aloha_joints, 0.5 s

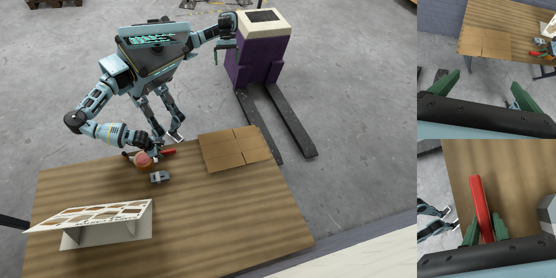R joints 114 72 -95 113 91 -59 -20, 489 -313 28, 19 33 -93, 86 -51 0, 28. L joints 147 73 -73 127 106 -81 25, 434 260 354, 52 -37 -77, -58 -82 0, 110. Torso joints 345. Base. Camera 1054 -555 1115, -35 41 -84, 70 71 5
[2.569, 1.275, -1.272, 2.208, 1.855, -1.421, 0.436, 1.00, 1.989, 1.259, -1.655, 1.974, 1.589, -1.030, -0.356, 0.25, 0.345, 0.000, 0.000, 0.000]

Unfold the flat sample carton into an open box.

[2.569, 1.275, -1.272, 2.208, 1.855, -1.421, 0.436, 1.00, 1.992, 1.256, -1.655, 1.976, 1.583, -1.036, -0.350, 0.51, 0.345, 0.000, 0.000, 0.000]
